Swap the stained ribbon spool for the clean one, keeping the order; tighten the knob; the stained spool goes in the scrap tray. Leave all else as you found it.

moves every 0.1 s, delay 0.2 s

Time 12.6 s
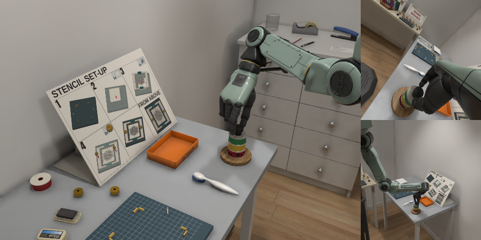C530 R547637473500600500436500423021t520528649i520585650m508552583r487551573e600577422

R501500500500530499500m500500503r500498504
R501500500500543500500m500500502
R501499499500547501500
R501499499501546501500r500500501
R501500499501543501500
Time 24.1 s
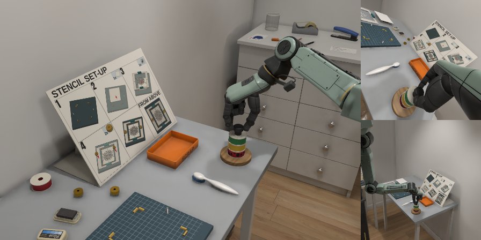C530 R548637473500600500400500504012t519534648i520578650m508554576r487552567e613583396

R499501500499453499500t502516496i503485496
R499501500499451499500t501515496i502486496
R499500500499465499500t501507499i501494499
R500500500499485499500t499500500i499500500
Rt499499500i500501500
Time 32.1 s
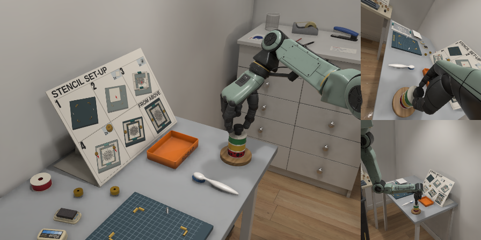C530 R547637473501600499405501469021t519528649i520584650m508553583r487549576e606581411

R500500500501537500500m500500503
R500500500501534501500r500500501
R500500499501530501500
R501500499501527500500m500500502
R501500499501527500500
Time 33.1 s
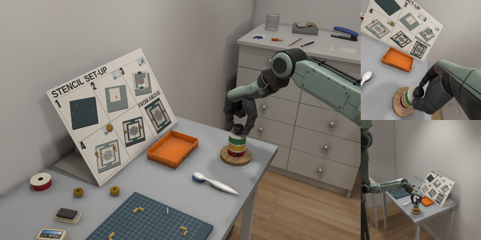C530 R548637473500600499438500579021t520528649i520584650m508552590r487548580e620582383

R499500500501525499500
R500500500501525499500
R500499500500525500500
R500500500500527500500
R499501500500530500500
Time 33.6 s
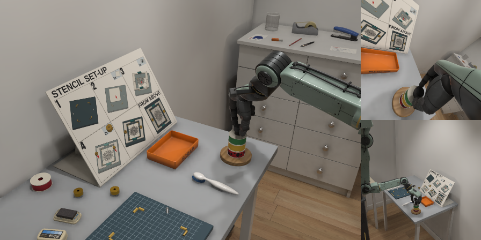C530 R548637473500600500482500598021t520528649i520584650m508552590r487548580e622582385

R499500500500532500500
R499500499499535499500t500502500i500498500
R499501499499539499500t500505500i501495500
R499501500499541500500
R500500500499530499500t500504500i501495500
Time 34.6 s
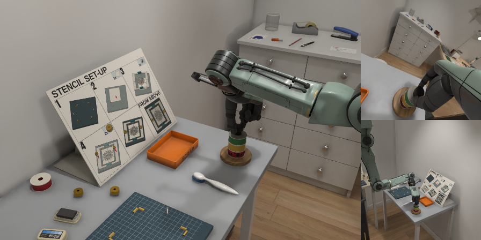C530 R548637473499600501571500571012t520534648i521579650m508552588r487548579e601582400

R500500500500460500500t503530489m500500496r500500497
R501500500500462500500i505470489m500500496r500500497
R500500500500465501500t504527491i503472490m500500496r500501497
R500500500501467501500t503524492i502475491m500500496r500501497
R500500500501470501500t502523493i504477493m500500496r500501497
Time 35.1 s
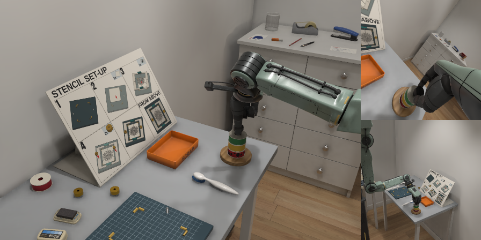C530 R548637473500600499519501598010t520535648i520578649m508552582r487549573e614583392

R500500500500473501500t502521493i503478493r500501497
R500500500500475501500t502520494i504479494m500501498
R500500500500476500500t501519495i503480494r500501498
R500500500500476500500m500502498r500502499
R500501500500476501500t502518495i503481494
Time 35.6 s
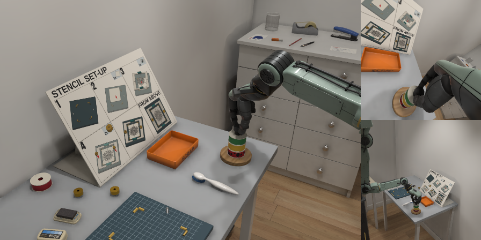C530 R548637473500600500466500594011t520535648i521579650m509552577r487550569e622582384

R500500500500475501500
R500500500500475500500t502517495i503482495
R499500501500475500500
R499500500500475500500
R500500500500474500500
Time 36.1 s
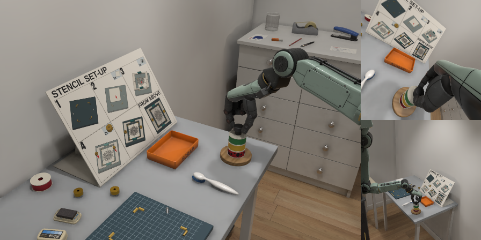C530 R548637473500600500427500568012t520535648i521578650m509554576r487552568e620582383

R500500500500473500500
R499501500500471500500t501517495i502484495
R499501500499467500500
R499500500499464500500
R499501500499461499500t502519495i503482495
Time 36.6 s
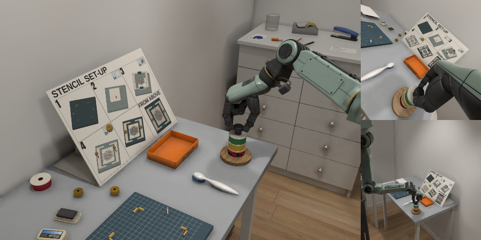C530 R548637473500600500402500522012t520534648i520578650m509554576r487552568e615583391

R499501500500457499500t502520494i503482494
R499500500500454499500
R499501500499451499500t501520494
R499500500499459499500t500511497i501490497
R499500500499479499500t500501500i500499500
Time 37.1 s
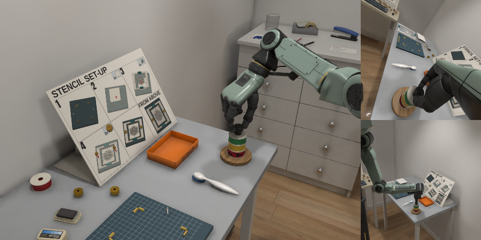C530 R547637473500600501417500444012t520534648i521577649m509554576r487552568e606580412

R499500500499494499500t500499500i500501500
hold
R500501500t499500500i500501500
R500501500t499500500i500501500
Rt499497500i500504500
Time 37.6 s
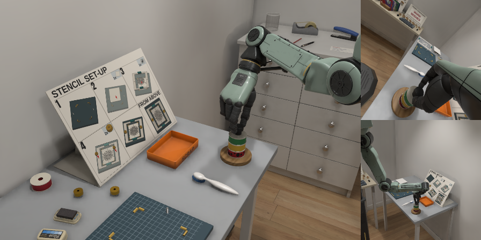C530 R547636473500600500436500423016t521532649i520579650m509554576r487552568e600577423

Rt499496500i499504500
R500500499500502500500i499502500
R501500500500519500500t499499500m500499506r500498505
R501500500500538500500i500501500m500498509r500499506
R501500499500546500500i500501500m499499510r500499506
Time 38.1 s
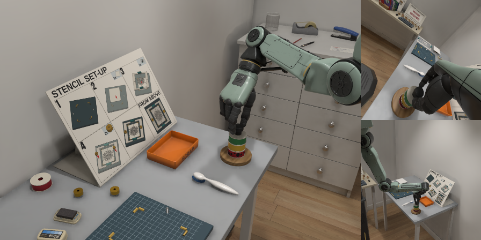C530 R547637473500600500432500426021t520528649i520583650m509554576r487552568e600577422

R501500499501547500500m499500507r500499506
R501500500501545500500m500500505r500498505
R500500500501540501500m500500503r500498505
R500500500501537501500m500500502
R500500500501534500500
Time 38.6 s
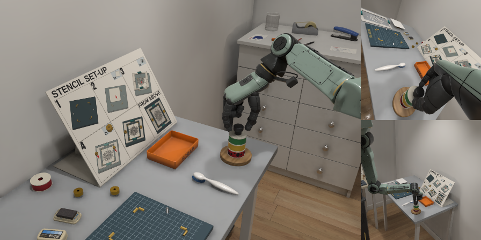C530 R548637473501600499400501501021t520528649i520584650m508552588r487549578e610582402

R500499499501530500500
R500499499501528500500
R500500500501527500500
R500500500501526500500
R500500500501525500500
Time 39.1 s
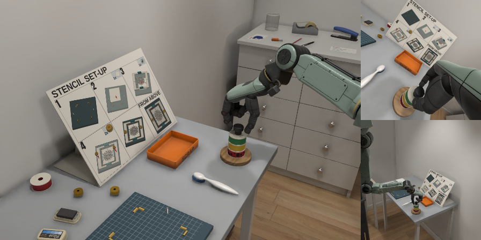C530 R548637473500600499418501557021t520528649i520584650m508552589r487548580e617583386

R500500500501525500500
R500500499501525500500
R500500499501525500500
R500500500500525500500
R500499500500525500500
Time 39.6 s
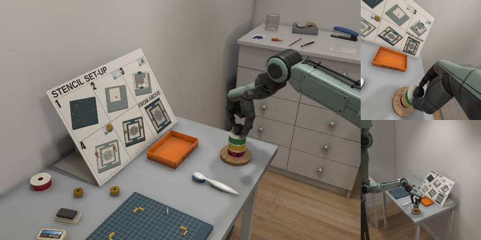C530 R548637473500600500454500589021t520528649i520584650m508552589r487548580e622582383

R499499500500526500500
R499500500500527499500
R500501500500529499500
R499500500500532500500
R499500499499535500500t500502500
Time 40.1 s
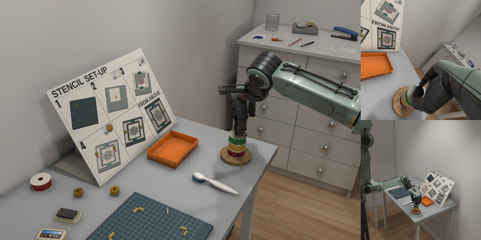C530 R548636473499600500503500600021t520528649i520584650m508552589r487548580e620583387

R500501499499538499500t500505500i500496500
R499501500499542499500t500505500
R499500500499534499500t499505500i500496500
R499499500499516499500i500496500
Rt500501500i500499500
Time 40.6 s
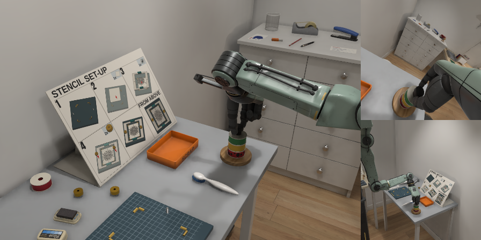C530 R548637473499600501568500574015t520532649i520581650m508552589r487548580e605582398

R501500499t502514496i502486496m500501499r500500498
R501500499499490500500t503527491i504474491m500500496r500500496
R500501500499472500500t503531488i505470489
R500500500500460500500t503529490i505472490m500500496r500500496
R501500500500460500500t503529490m500500496r500500497
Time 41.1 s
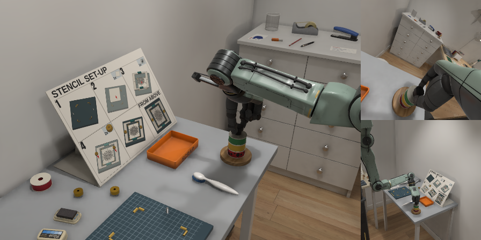C530 R548637472500600500564500577011t520535648i520579649m508552586r487548577e602582400

R501500501500463501500t503528490m500500496r500500497
R500500501500465501500t502527491i504473491m500500496r500500497
R499500500501469501500t502525492i504475492m500500496r500501497
R500500500501472501500t502524492i504477492m500500496r500501497
R500500500500474501500t502523493i503478493r500501497
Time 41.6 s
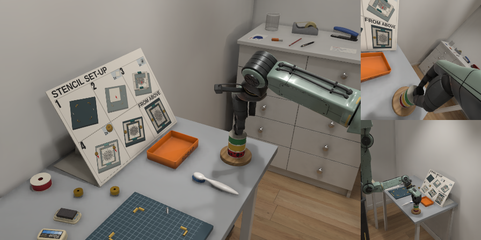C530 R548637473501600499499501600011t520535648i521579649m508552580r487549572e618583389

R499500500500474501500t502520494i502480494m500501498
R499501500500475501500i502481494r500501498
R500500500500475500500t502519494m500502499r500502499
R500500500500475500500m500501499
R499500500500476500500r499501499
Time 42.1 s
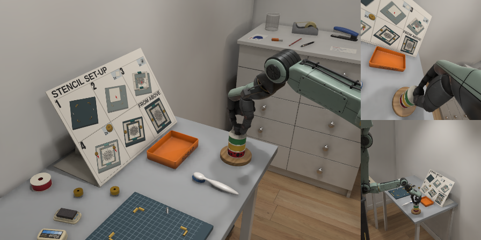C530 R548636473500600500451500587011t520535648i520579650m508553577r487550568e622582383

R499500500500475500500t502520494i503480494
R499500500500474501500
R499500500500474501500
R499500500499473500500
R499500500499471499500
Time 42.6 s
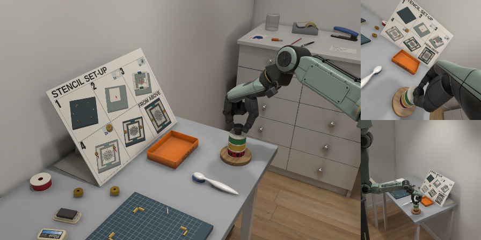C530 R548636473499600500416499554012t519535648i520579650m508554576r486552567e618582385

R499500500500467499500
R499500499500465500500
R499500499499461500500
R499501499499457499500
R499501499499454499500
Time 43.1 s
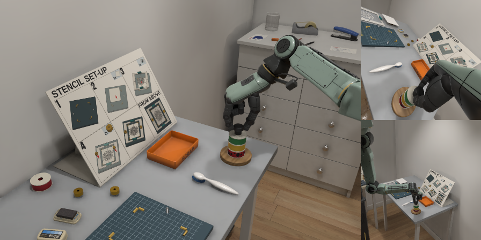C530 R548636473499600501400500496012t519535648i520578650m508554576r486552567e612583397

R499500499499452499500
R499500499499458499500
R499498499499476498500
R499497499
R500498499
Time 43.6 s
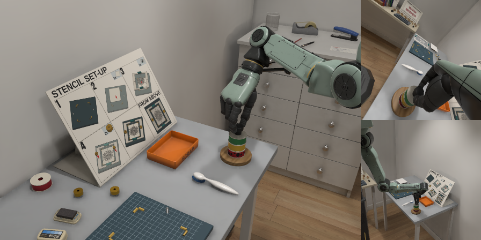C530 R547636473499600501434500425012t520535648i520578650m508554576r486552567e601578420

hold
hold
R500495499
R500490499
R500488499
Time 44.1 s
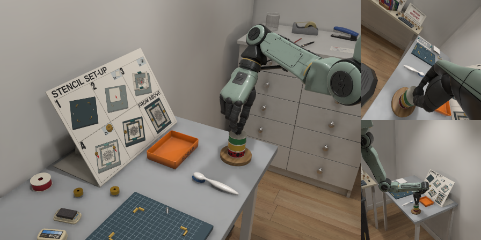C530 R547635473500600500435500424012t520535648i520578650m508554576r486552567e600577422

R499488498500501500500
R492491491500507500500
R485496484500516500500
R486504483500525500500
R490510487500532501500
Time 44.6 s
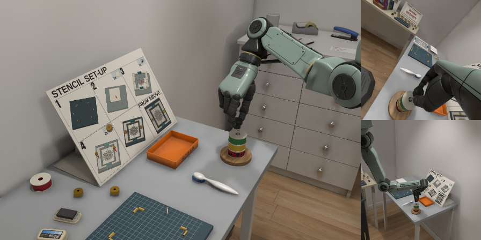C530 R545630470501600500429501429012t520535648i520578650m508554576r486552567e601578420

R492513490500535501500
R493514491500536501500
R493515491500536501500
R493514491501536501500
R493512491501533500500
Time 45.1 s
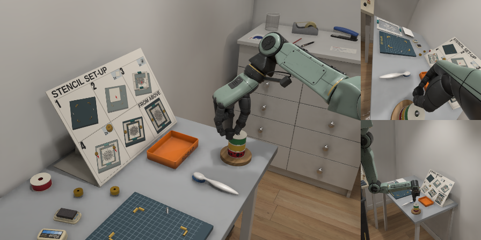C530 R539636464501600499401500484012t520535648i520578650m508554576r486552567e609582402

R494511492501530500500
R495511493501528501500
R495511494501525501500
R495510495501523500500
R495510495501522500500
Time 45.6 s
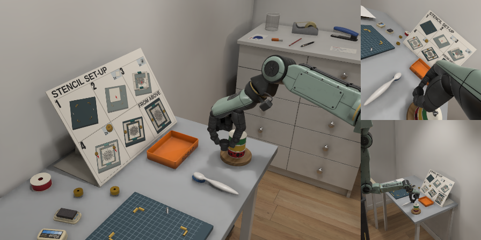C530 R536642459500600498409501541012t520535648i520578650m508554576r486552567e619583386

R495512494502520500500
R495514494501519500500
R496518495501516501500
R498524498501509501500
R500525499500503500500t501511497i502490497
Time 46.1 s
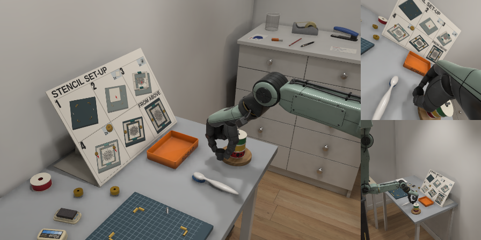C530 R533650456500600500433500575012t520535648i520578650m508554576r486552567e624582384

R500518500t500501500i500499500
R500510500t500499500i500501500
R500504500
Rt500499500i500501500
hold
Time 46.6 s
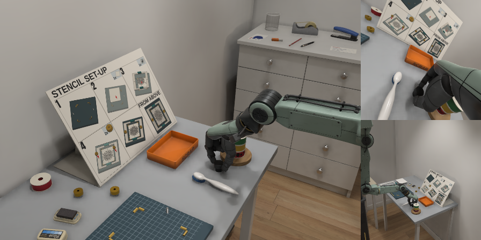C530 R533658456500600500435500576015t520533649i520580650m508554576r486552567e623582385

Rt500496500i499504500
Rt500490500i499509500m500499506r500498505
Rt500490500i499510500m500499507r501499506
Ri500505500m500500507r501499506
Rm500500507r500499507
R500495500m500500506r500499506
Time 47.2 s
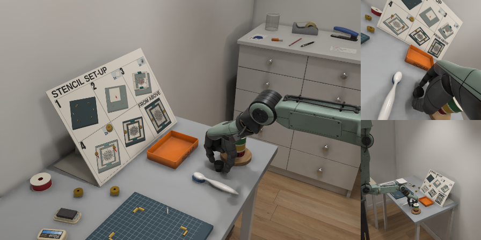C530 R533659456500600500435500576026t520525649i519589650m508553580r486550571e623582385

R500486500m500499505r500499505
R503474502499501502500
R508463506497503506500m500500502
R514463510494505510500t500497500i500503500
R519472513492507513500t500493500i500507500
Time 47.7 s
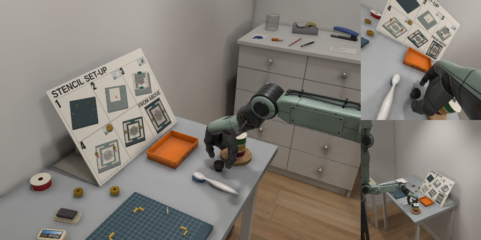C530 R533652456498600499436500577030t520522649i520590650m508552589r487549579e624582384

R521479516491509516500t500490500i500510500
R521486516491509517500t500489500i500511500
R522493516491509516500
R523498516491509516500
R522501516491510517500
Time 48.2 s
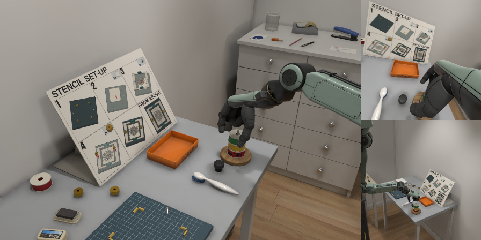C530 R542637463471595487447496585044t520513649i520600650m508553590r487549579e625581375

R522502516491510517500
R522505516491509517500
R519512516490510517500
R512520512491509516500t500504500i500497500
R495528504496505509500t500505500i500496500
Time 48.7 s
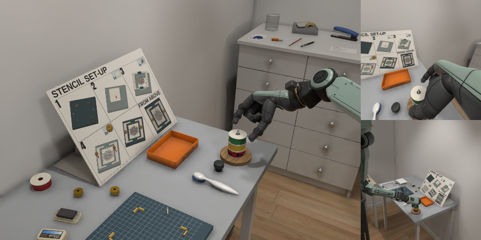C530 R553637471440577480464497593050t520509649i520603650m508553590r487549579e618581373

R483531496499502502500t500501500i500499500
R484524495t500502500i500498500
R490515496t500505500i500495500
R495507498t500509500i500491500
Rt500511500i500489500
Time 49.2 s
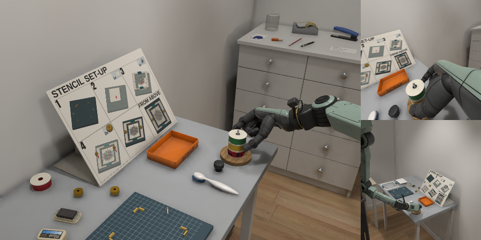C530 R550650473427565479473500596046t520512649i520601650m508553590r487549579e617582379

Rt500510499i501490499m500500499
Rt501525495i503475495m500499496r500500497
Rt503539488i505462488
Rt504540488i506461488m500500496r500500496
R500497500t504538489m500500496r500500497
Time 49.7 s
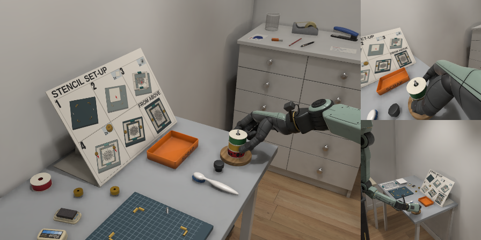C530 R549651473427565480473500596030t520522649i520590650m508553589r487549579e617582379

R500488500t504534490i506465490m500500496r500500497
R500479500t503529493i502469492m500500496r500500497
R500472500t503524494i500474494m500500496r500501497
R500469500t503520496i501478496m500500496r500501497
R500470500t502517497i502481497m500500496r500501497
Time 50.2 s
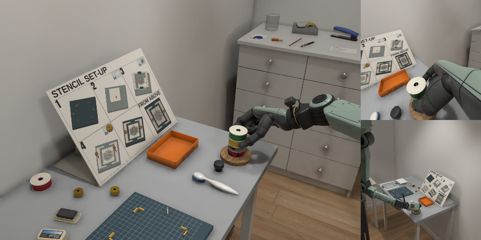C530 R549647473427566480473500596028t519524649i521590650m508552582r487549573e617582377

R497476503t501513498i502485498m500501497r500501497
R489485514t501512498i502486498r500501497
R480496526500501500500t501512498i502487498m500502499r500501498
R474508534500503500500t501513498m500501499r500501499
R472516537500504501500t501515498i502485498
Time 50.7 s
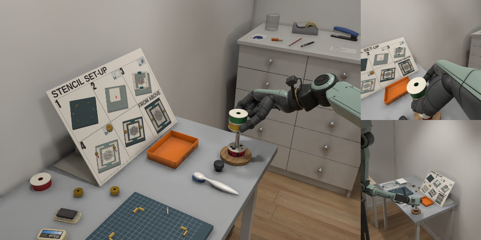C530 R547633475427566480473500596030t520522649i519590650m508553577r487551569e618582376

R472520537500505500500t501517497i502483497
R476525532500505500500
R484535521500504500500
R492542511t501516497
R498538504501502499500
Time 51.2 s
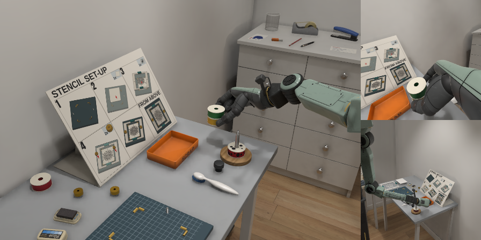C530 R532642495426565484479500598030t520522649i519590650m508554576r487551568e612583397

R501530500t501510499i502489499
R501521499t500502500i500498500
R501513499t500499500i500501500
hold
Rt500499500i500501500
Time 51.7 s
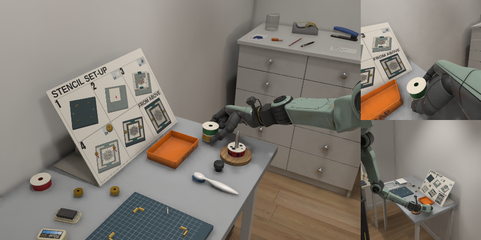C530 R530659498425565486482500598031t520522649i519590650m508554576r487551568e608581408

hold
Rt500497500i500504500
Rt500493500i500508500m500499505r500498504
Rt500492500m500499507r500497507
Rt500495500m500500507r500498509
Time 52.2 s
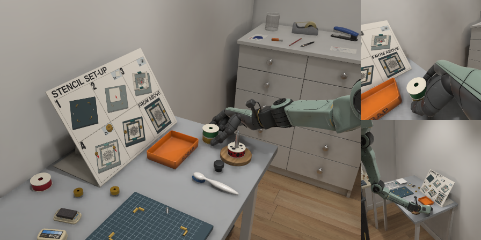C530 R531661497426566486482500598036t520519649i519594650m508554576r487551568e608581408

Rm500500507r500499507
R501493500i501500500m500500506r500500505
R503484501m500499506
R509473502r500500502
R516463501t500499500i500501500
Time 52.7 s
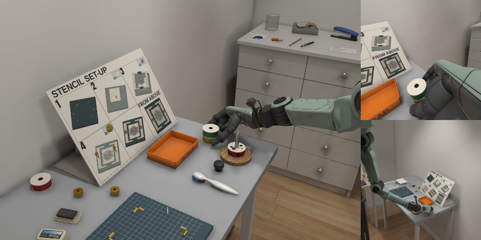C530 R531659498426566486482500598044t520513649i519600650m508553587r487549578e608581407

R529467498500499499500t500496500i500504500
R542480492501497496500
R545493482501496494500
R540501471501495494500
R528506459501495494500
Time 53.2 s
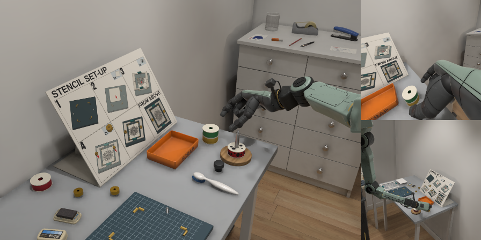C530 R546644496429569486480500598049t519509649i520603650m508552590r487549580e613583396

R515509451501495494500t500501500
R498516459501496495500t500504500i500497500
R480524477t500506500i500495500m500500499r500500499
R477524490t500500499i500501500m499500500r500499500
R484518496t500501500i500499500r500499500
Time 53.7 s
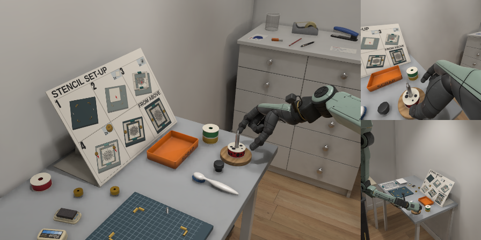C530 R555650475438576483473500596047t519511649i520602650m508552590r487549580e617582377

R493510498t500504500i500496500m500500501r500500501
R498503498t500508500i500491500
R500500499t500511500i500489500
Rt500506500i500494500m500500499r500500499
Rt501522496i502479496m500500497r500500497
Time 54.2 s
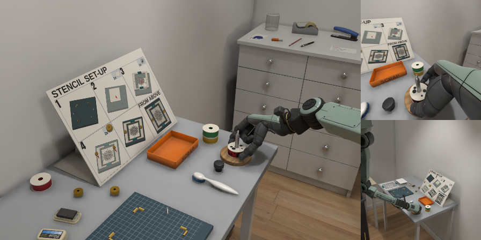C530 R549657473438576482473500596037t519517649i520595650m508552590r487548580e618582379

Rt503537490i505464490m500499496r500500496
Rt504541487i506461487m500500496r500500496
R500493499t504539489i506461488m500500496r500500496
R500484500t504535490i505465490m500500496r500500497
R500476500t504530492i503468491m500500496r500500497
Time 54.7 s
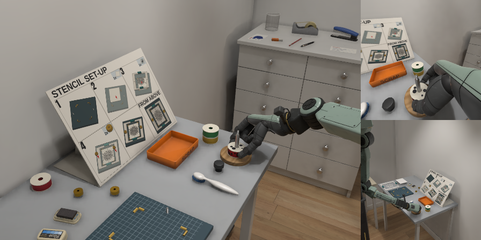C530 R549656473438576482473500596028t519524648i521590650m508552586r487548576e618582379

R500471500t504526494i502474494m500500496r500501497
R500470500t503521496i501478496m500500496r500501497
R500470500t502518497i501482497m500500496r500501497
R500471500t501515497i501484497r500501497
R499473500t501513498i501487498m500501498
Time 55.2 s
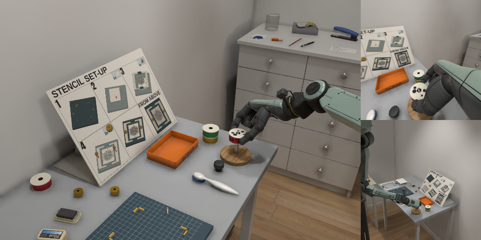C530 R549642473438577482473500596028t520523649i520590650m508552579r487549571e619581375

R488481501500501500500t501512498r500501498
R473490503500503500500t501513498m500502499r500502499
R462500504500505500500t501515498i502485498m500501499
R457507504500507500500t501516497i502484497
R455509504500508500500
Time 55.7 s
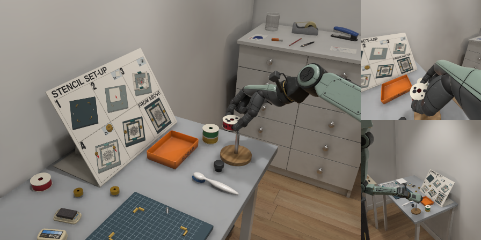C530 R541632474438577485476500597030t520523649i519590650m508554576r487551568e621581375

R457509503500508501500
R459510503501508501500t501517497i502484497
R460511503501508500500t501518497i502483497
R459511503500508500500
R459513503500508500500i503483497
